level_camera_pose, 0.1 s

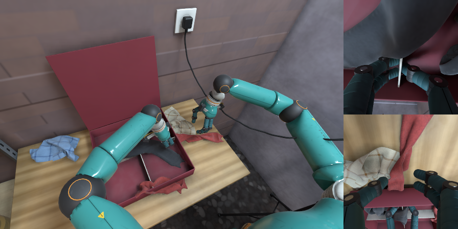R 169 606 467, -23 97 -10, 41 0 -91, 43, tips 0 -31 146, 12 30 146, -12 30 146. L 37 661 411, 31 94 15, -44 0 90, 0, tips 0 6 143, 12 -7 145, -12 -8 145. Base. Camera 1447, 6 75 65, 100 -8 0
R542652367477597490541500409043t500500500i500500500m500500500 L509665353531594515456500590000t500500500i500500500m500500500 B500500500

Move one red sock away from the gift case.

R542651367477597490541500409043 L508665352530594515456500590000t500474483i500522488m500522488
